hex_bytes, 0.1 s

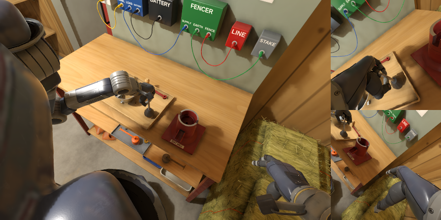R 282 468 99, 0 100 0, 21 0 98, 96, tips 15 -12 123, 21 106 124, 4 106 125, -13 107 122, -28 104 102. L -52 620 496, 6 100 -4, -53 0 -85, 0, tips 18 -35 106, 19 -55 108, 7 -44 63, -10 -42 57, -21 -41 52. Base. Camera 732, 4 81 59, 100 -5 0

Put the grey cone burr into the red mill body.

8008008008008008000008008008008008008008008008008008008008008008007F480B7FB800800800FFF80081A80D7F37DA81A80080E800800800800800800800800800800
